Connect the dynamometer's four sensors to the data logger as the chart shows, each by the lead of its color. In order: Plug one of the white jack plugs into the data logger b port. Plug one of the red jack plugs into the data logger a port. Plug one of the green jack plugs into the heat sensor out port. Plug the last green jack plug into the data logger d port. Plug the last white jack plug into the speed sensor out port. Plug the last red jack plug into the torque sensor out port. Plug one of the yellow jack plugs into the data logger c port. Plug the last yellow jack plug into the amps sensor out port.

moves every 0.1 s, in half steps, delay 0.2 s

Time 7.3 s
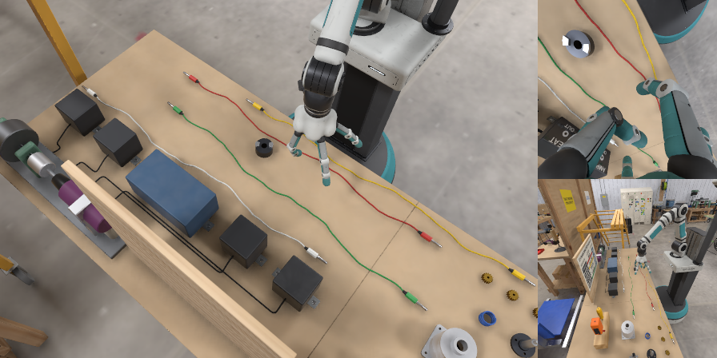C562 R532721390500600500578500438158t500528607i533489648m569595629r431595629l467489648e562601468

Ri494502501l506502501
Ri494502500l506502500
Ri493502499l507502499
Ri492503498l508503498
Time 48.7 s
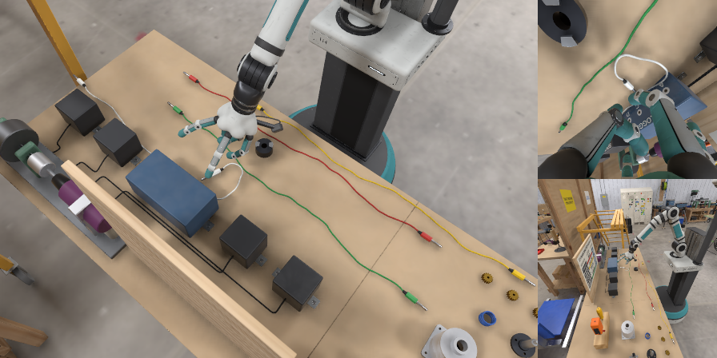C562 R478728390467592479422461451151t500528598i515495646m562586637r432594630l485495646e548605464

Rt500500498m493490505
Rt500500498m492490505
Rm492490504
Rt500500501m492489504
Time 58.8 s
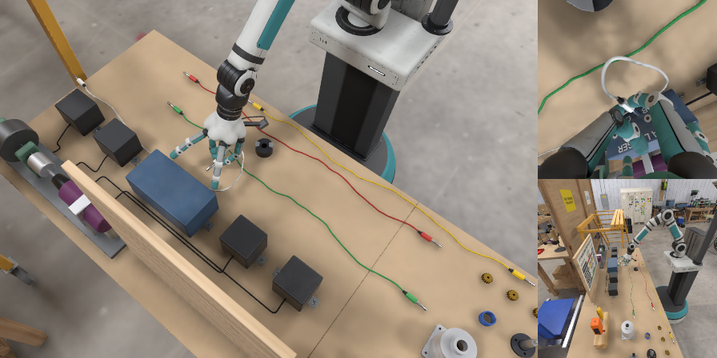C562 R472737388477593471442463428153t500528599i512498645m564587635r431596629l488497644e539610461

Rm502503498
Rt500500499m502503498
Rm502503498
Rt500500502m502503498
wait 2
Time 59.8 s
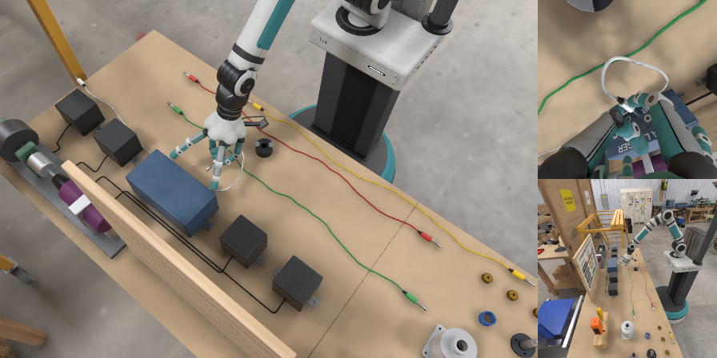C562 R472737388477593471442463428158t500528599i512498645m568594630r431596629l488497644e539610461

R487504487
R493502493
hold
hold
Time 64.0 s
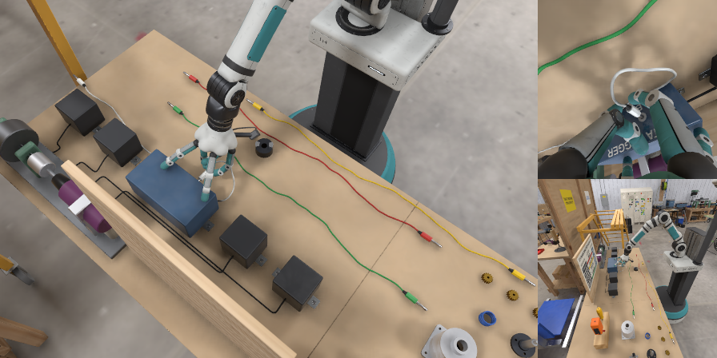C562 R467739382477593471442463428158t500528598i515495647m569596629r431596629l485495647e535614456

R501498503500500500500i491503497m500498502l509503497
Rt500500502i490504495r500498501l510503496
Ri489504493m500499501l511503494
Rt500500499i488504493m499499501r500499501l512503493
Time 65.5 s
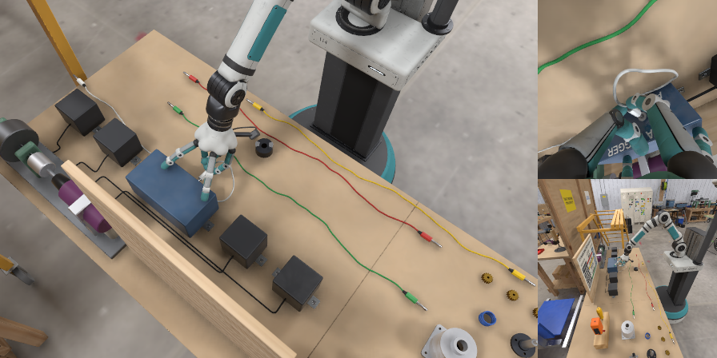C562 R467739381476593471442463428158t500528598i509498645m568594630r432594630l492498645e535615456

R486490484t500500502i489505493l511505493
R484490483497500501500t500500501i489507492l511507492
R481490481t500500499i489509492l511509492
R481494481t500500498
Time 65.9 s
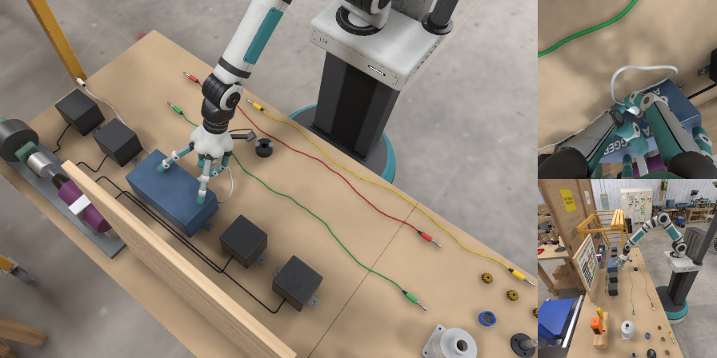C562 R464738379477593472441464428158t500528600i509494646m568595630r432594630l491494645e533616454

R482494480l510509493
R482494480
R486494484
R488494488t500500502
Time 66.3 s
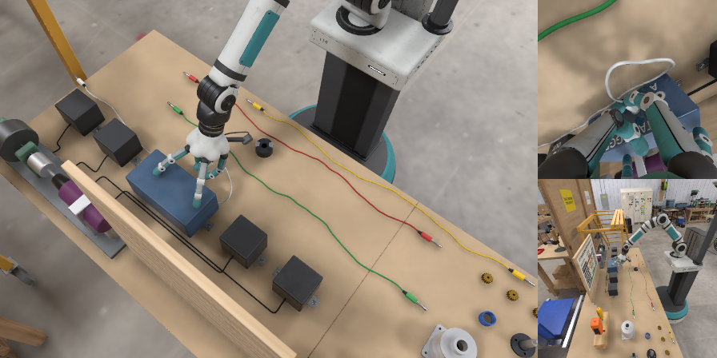C562 R462738377478593472441464428158t500528598i509493646m568595629r432594630l492494645e532618453

R495498497
R502500504t500500499
R506502509
R509504512t500500499i489507493l510506493
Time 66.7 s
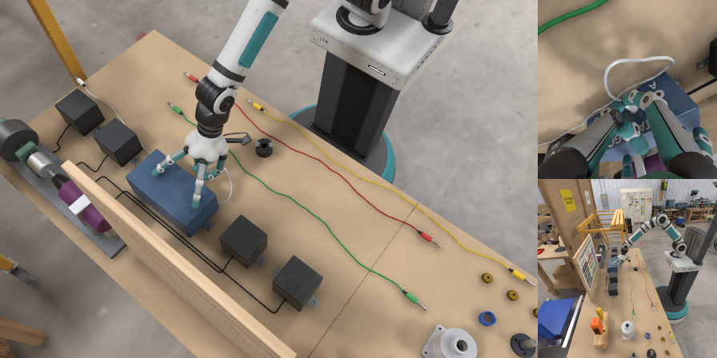C562 R462738376477593471441464428158t500528599i509493646m568595629r432594630l492494645e532617453

R505502510t500500501i490503494l511503494
hold
R502498504
hold
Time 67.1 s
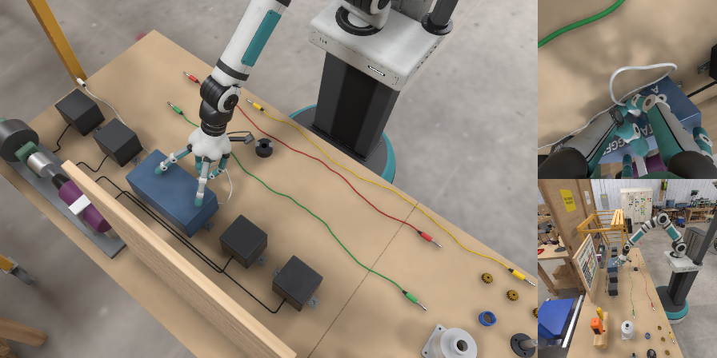C562 R463738378477593471442463428158t500528598i508500645m568595629r432594630l492500644e533616454

Rt500500499i506498501l494498501
hold
hold
Rt500500501i506498500r498502498l494498500
Ri505498500r498503498l495498500
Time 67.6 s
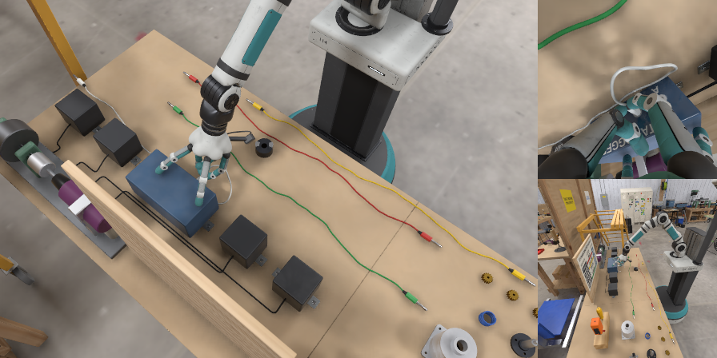C562 R464739378477593471442463428158t500528598i511499645m568595629r432594630l489499645e533616454

Rt500500502i502499499r498502498l498499499
Rt500500501i500499501r500499500l500499501
Rt500500499i499499501r501499501l501498501
hold
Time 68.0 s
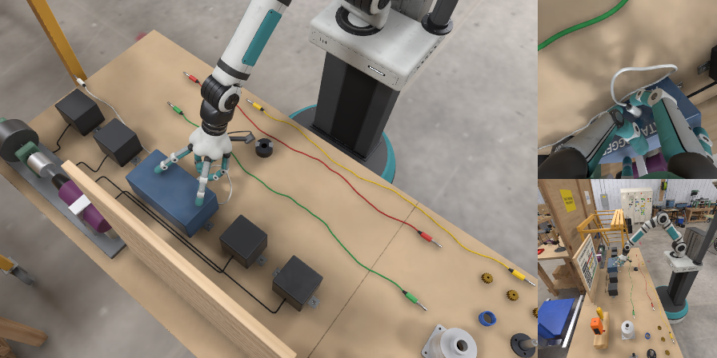C562 R464739378477593471442463428158t500528600i517497645m568595629r430596628l484497645e533616454

Ri499499501l501499501
hold
Rt500500501
Rt500500502
R501494503t500500501
R505478510t500500498
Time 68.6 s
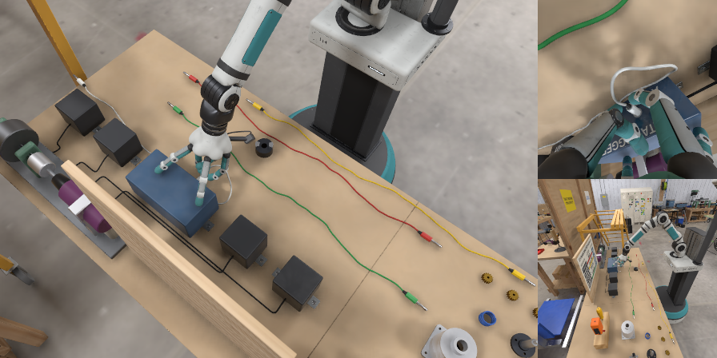C562 R464739378477593471442463428158t500528599i516495647m568595629r431595629l485495647e533616454

R512462519500498500500
R526460530500490500500t500500499
R544470539500480500500t500500501
R570482524500472500500t500500502
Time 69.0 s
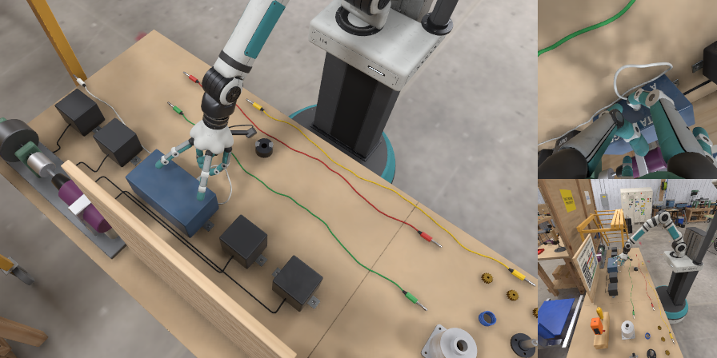C562 R466733380477593470443462427158t500528598i516495647m569595629r431595629l485496647e535614457

R591490501500470500500t500500502
R600496482500468500500
R602498471498468499500t500500498
R601498468499468497500
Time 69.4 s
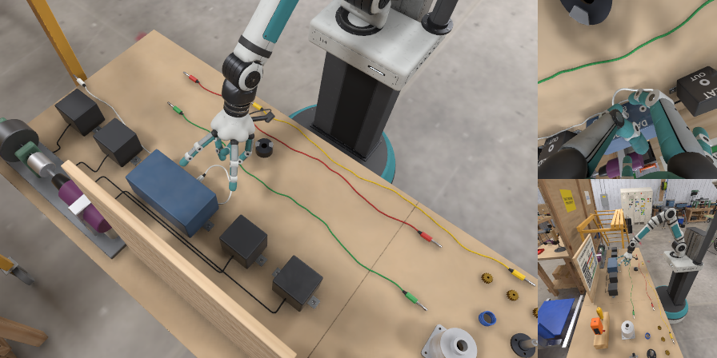C562 R485730382484592466461462416158t500528600i516495647m569595629r431595629l485496647e545607463

R603500469499468497500
R601498468498468499500t500500501
R601498468498468499500
R601498468498470499500t500500502
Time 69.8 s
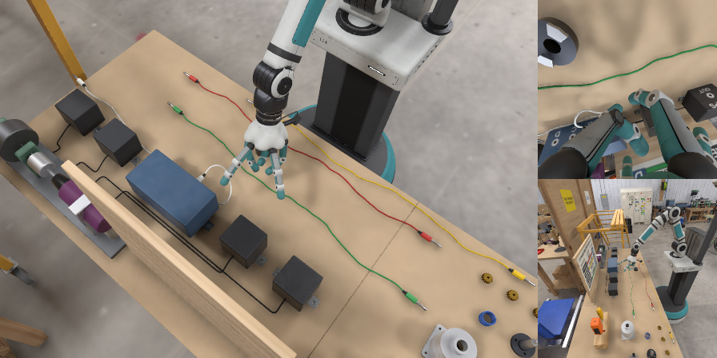C562 R507730375493592462482462409158t500528598i516495647m569595629r431595629l485496647e552605463

R601498468499470497500
R601498468499468497500t500500499
R601498468498468499500
R600498467498468499500
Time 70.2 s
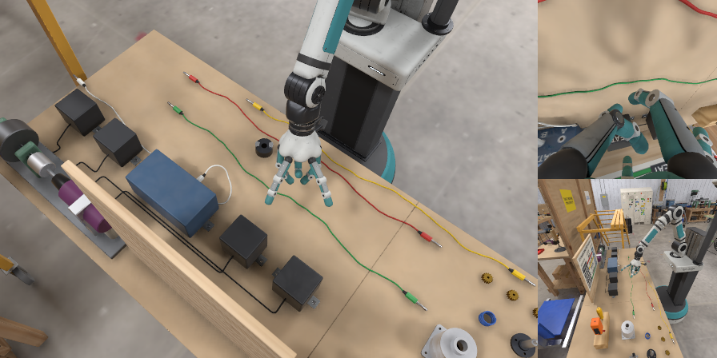C562 R526730368501592462500462408158t500528600i516495647m569595629r431595629l485496647e556604462

R600496467498468499500
R600496467498468499500t500500501
R601496468498468499500t500500502
R601496468498468499500t500500501
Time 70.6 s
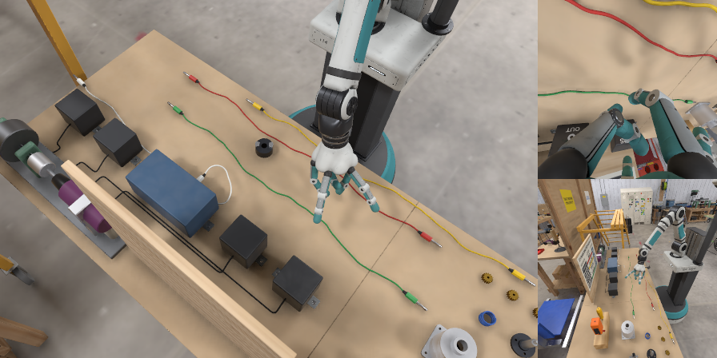C562 R548730360509592462522461411158t500528598i516495647m569595629r431595629l485496647e561605458

R601496468498468499500t500500498
R601498468499468497500
R602500466499468497500t500500499
R602502466498468499500t500500501
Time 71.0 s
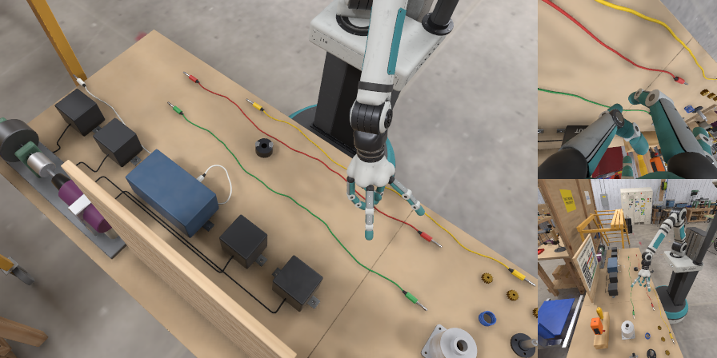C562 R571730353518592465543461418158t500528598i516495647m569595629r431595629l485496647e567607454

R601504468498468499500t500500502
R595510471498470499500t500500502
R585514472498472499500
R569516479498478499500t500499498
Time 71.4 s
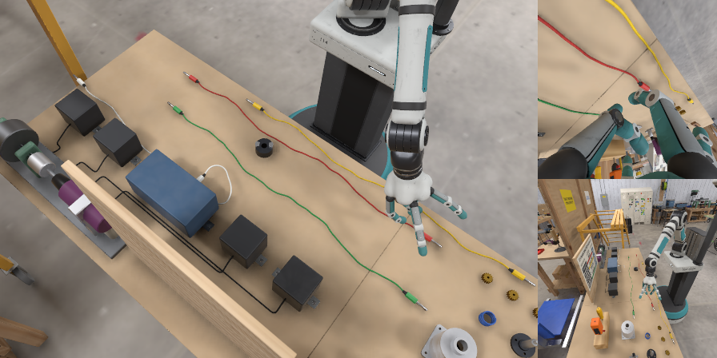C562 R595732344527592471562461432158t500528600i516495647m569595629r431595629l485496647e574612444

R549512485498484499500
R525506494t500500499
hold
Rt500500501
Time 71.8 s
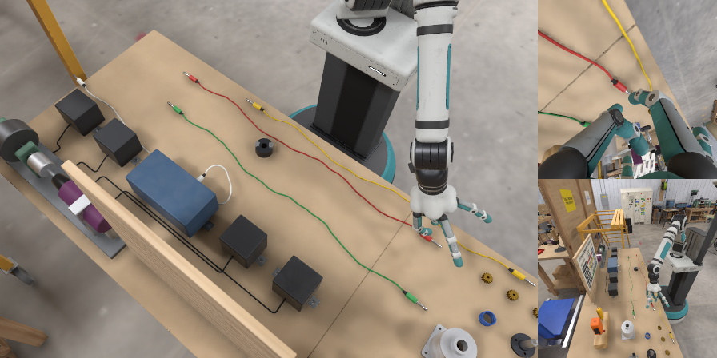C562 R606735340530592474570460441158t500527598i516495647m569595629r431595629l485496647e578616439

Rt500500502
Rt500500501
R501498503t500500498
R499508502500498500500
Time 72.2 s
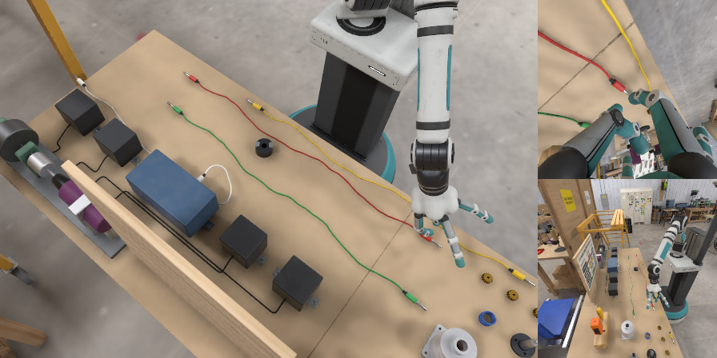C562 R606735340530592474570460441158t500528600i516495647m569595629r431595629l485496647e578617439

R494528499500496500500t500500499
R491540495500496500500
R495538497t500500501
R497532501t500500502
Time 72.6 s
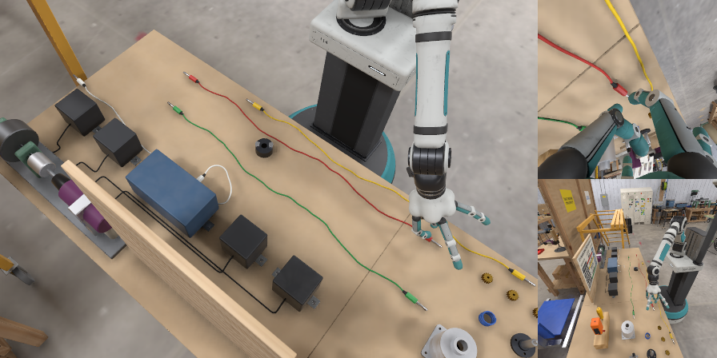C562 R606739340531592475571460442158t500528598i516495647m569595629r431595629l485496647e578618437

R498528503t500500501
R498520503t500500499
R498508503
Rl499498500
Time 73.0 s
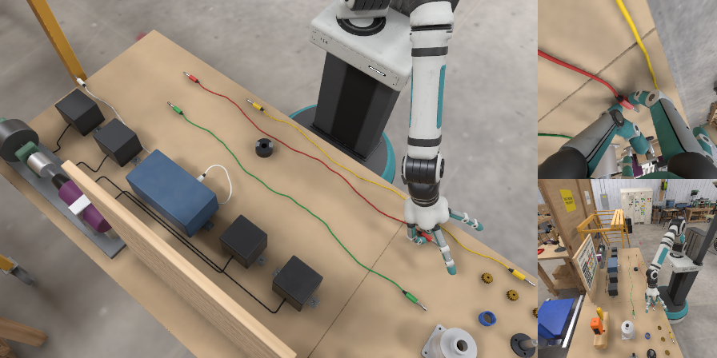C562 R605746339531592475571460442158t500528599i515496646m569595629r431595629l485496647e578622433

Ri501497501l498497501
Rt500500501i501495501l498495501
Rt500500502i489501494l511501494
Rt500500501l511502494
Rt500500498i491502495l509503495
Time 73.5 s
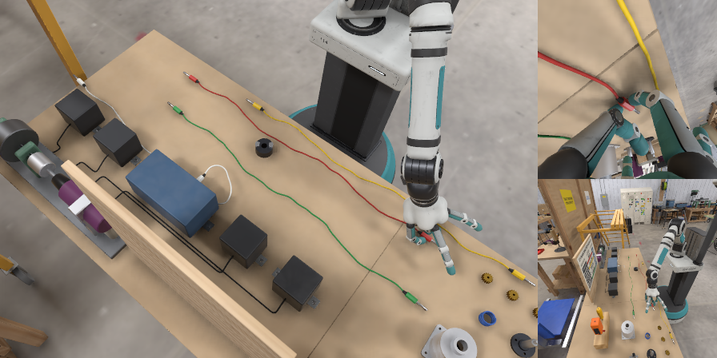C562 R605746339531592475571460442158t500528599i515496646m569595629r431595629l485496646e578622432

Ri492500496l507501496
Rt500500499
Rt500500501i493499497
Rt500500502
hold
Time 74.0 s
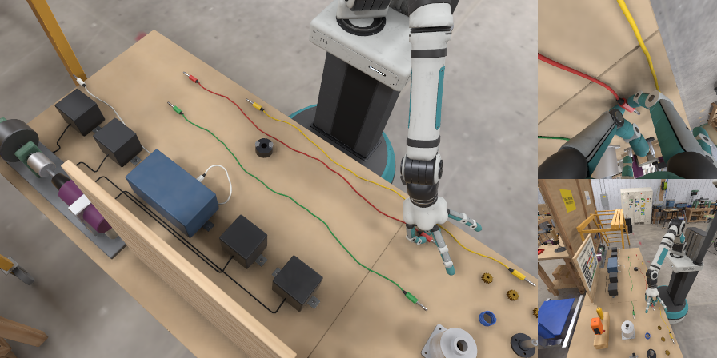C562 R605747339531592475571460442158t500528598i512497644m569595629r431595629l488497644e578622432

hold
hold
R499482502
R498464503
R490452505
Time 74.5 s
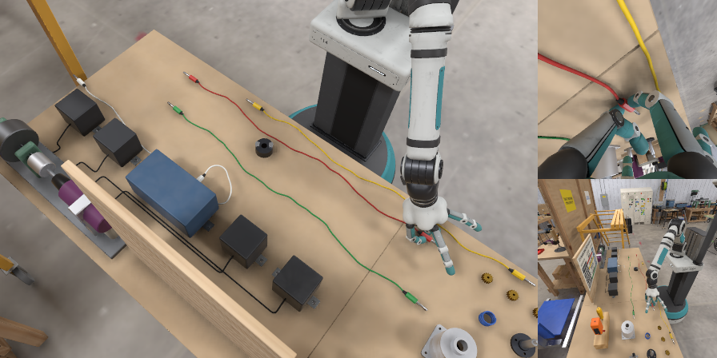C562 R605747339531592475571460442158t500528599i513497645m569595629r431595629l488497644e578622432

R483450508
R480456509
R483468508
R491482506
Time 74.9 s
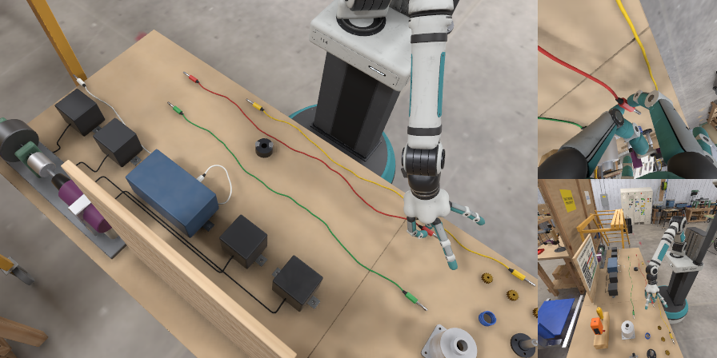C562 R603737340531592474571460442158t500528599i513496645m569595629r431595629l488497644e577618437

hold
hold
R478498510500508500500
R453498520500516500500
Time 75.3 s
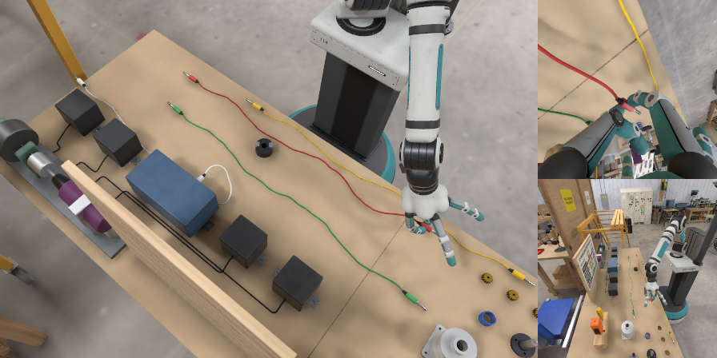C562 R601734341531592475571460442158t500528599i513496645m569595629r431595629l488497644e576616439

R429494527500524500500
R416496533500530500500
R407496537500534500500
R404498538502536501500
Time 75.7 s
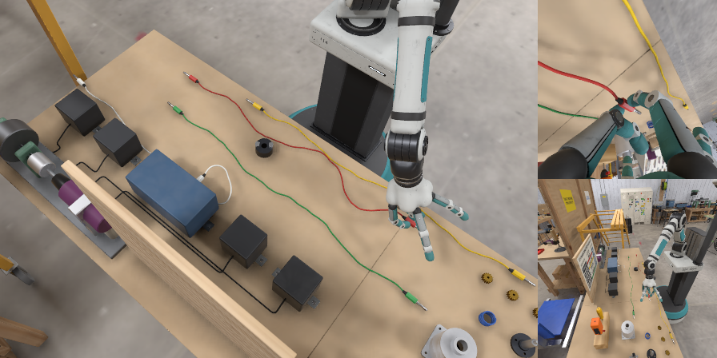C562 R590734345527592471563460433158t500528599i513496645m569595629r431595629l488497644e573614442

R404496538502536501500
R406496539502536501500
R404496538502536501500
R404496538502536501500
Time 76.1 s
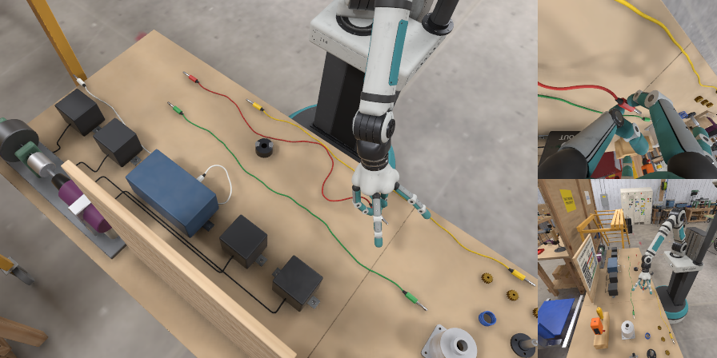C562 R569734352519592465543460419158t500528599i513496645m569595629r431595629l488497644e567609449

R404498538502536501500
R404498538502536501500
R405498536502536501500
R405498536499536502500
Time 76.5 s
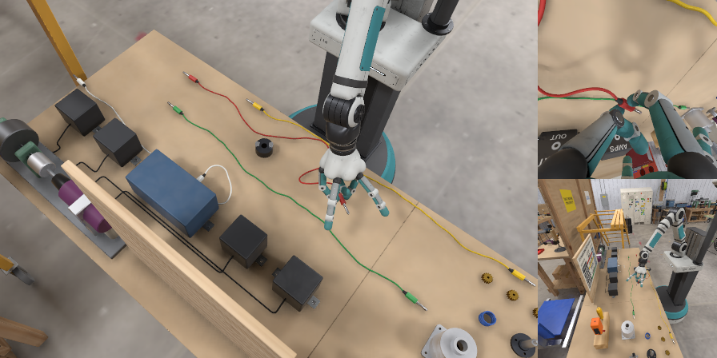C562 R549734360510592462520461410158t500528599i513496645m569595629r431595629l488497644e562606455

R405498536499536502500
R404498538502536501500
R404496538502538501500
R402496534502538501500
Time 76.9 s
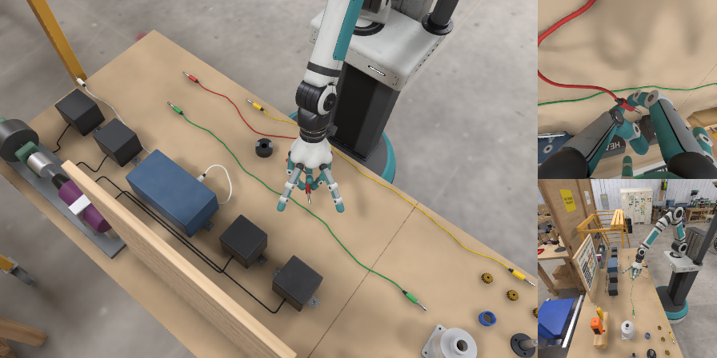C562 R528733367499592461495461408158t500528599i513496645m569595629r431595629l488497644e558605459

R401496531502536501500
R401498528502534501500
R402502522501534503500
R406506515501536503500
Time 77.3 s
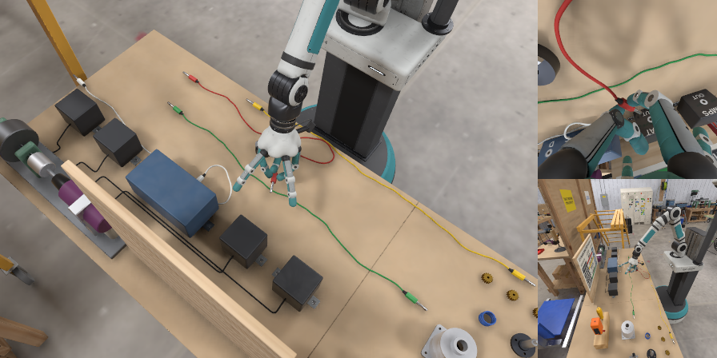C562 R507733374489593464470462412158t500528599i513496645m569595629r431595629l488497644e552605461

R413510508502534501500
R421512503502530501500
R438516502499524502500
R457518502499518502500
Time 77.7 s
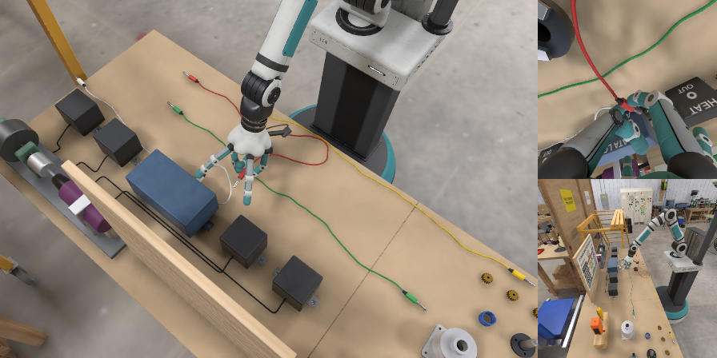C562 R487735377481593469450463422158t500528599i513496645m569595629r431595629l488497644e546609459

R477510503
R492502502
hold
R501498503
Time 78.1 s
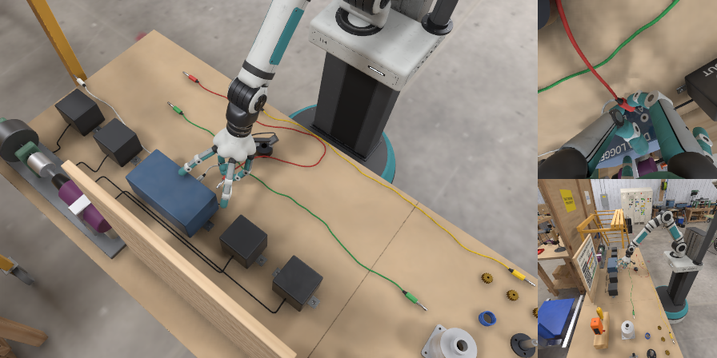C562 R479738377477593471442463428158t500528599i513496645m569595629r431595629l488497644e541612455

R499498502
R491496492
R482494484
R482496484
R484498488
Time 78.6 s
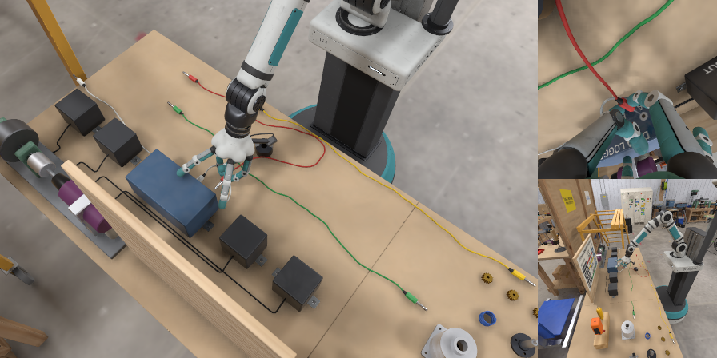C562 R477738375477593471442463428158t500528599i513496645m569595629r431595629l488497644e539613454

R486502492
R488502493
R491502492
R493500489
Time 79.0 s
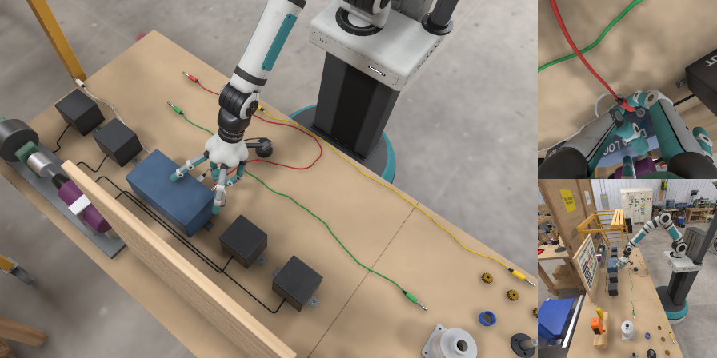C562 R474738373477593471442463428158t500528599i513496645m569595629r431595629l488497644e538615453

R493498489
R492496490
R494496494
hold
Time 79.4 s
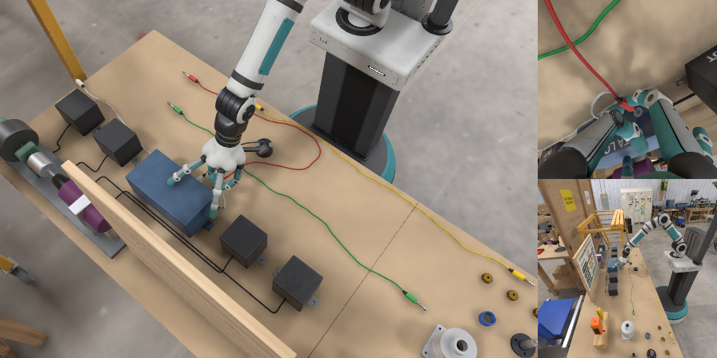C562 R472739370477593471442463428158t500528599i513494645m569595629r431595629l488495644e537616451

hold
Rt500500501i503499500l495498500
Ri504499500
Rt500500498i505499500l495499500
Ri505499500l497499500
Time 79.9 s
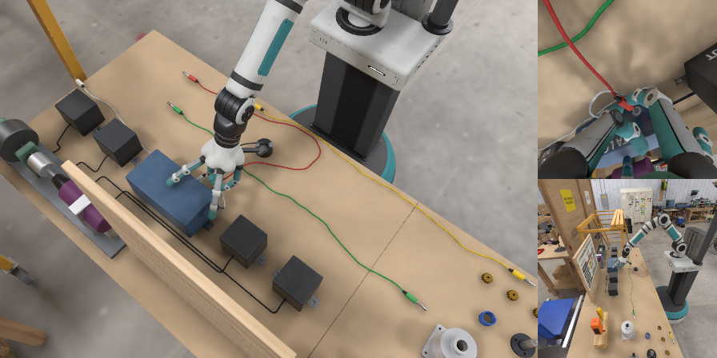C562 R472738370477593471442463428158t500528599i513493645m569595629r431595629l487494644e536617450

Ri501500500l499500500
Rt500500501i498502501l501501501
Ri497503501l503502501
Rt500500502i498503501
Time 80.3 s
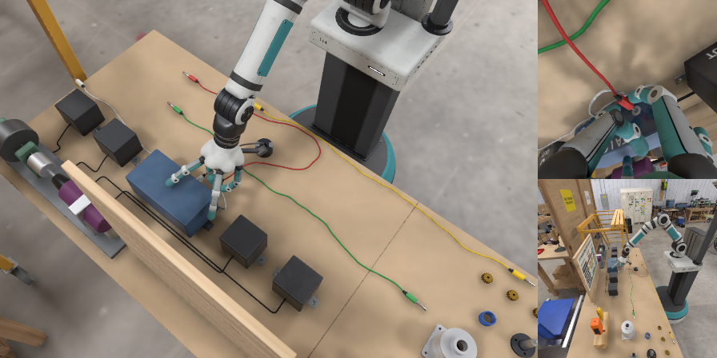C562 R472738369477593471442463428158t500528598i517492645m569595629r431595629l483493644e536617450

Rt500500501l501501501
Rt500500498
R499498502i500502501
Rt500500499
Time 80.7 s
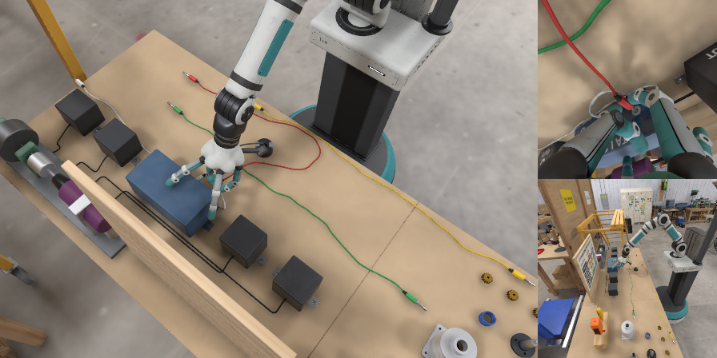C562 R472738369477593471442463428158t500528599i515494646m569595629r431595629l485495646e536617450

Ri500502500
Rt500500501i500500499
R505500508t500500502
R513502517i500499499
R518502525t500500499i500499500
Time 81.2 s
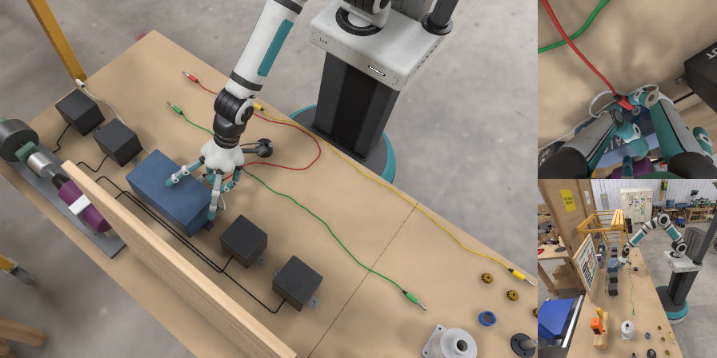C562 R472738369477593471442463428158t500528598i515496647m569595629r431595629l484495646e536617450

R519502526
R515502521
Rt500500501r500499501
Rr501497502
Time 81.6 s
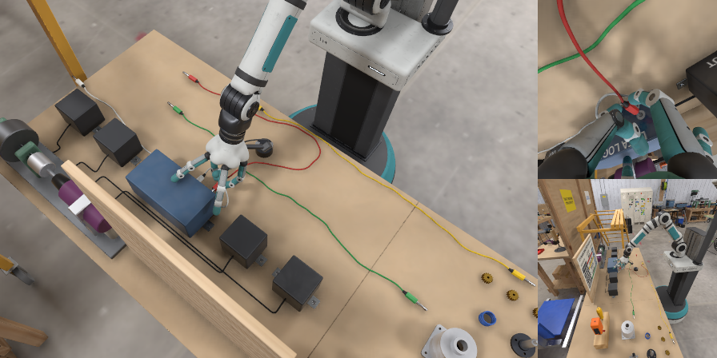C562 R475739373477593471442462428158t500528598i515495646m569595629r431596629l484495646e538615452

Rt500500502
hold
Rt500500499i492503498r501496503l507503498
Rr501497502
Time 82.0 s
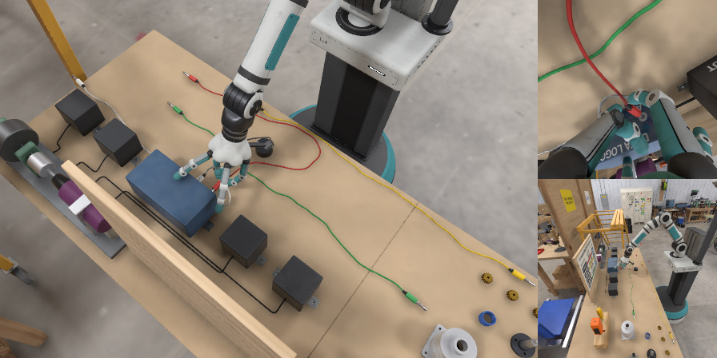C562 R476739374476593471442462428158t500528600i515495646m569595629r431595629l484495646e539614453

Ri492503497l508503498
Ri491503496l508503497
Rt500500501i490504494r501499501l509502496
R501500503t500500502l509502495
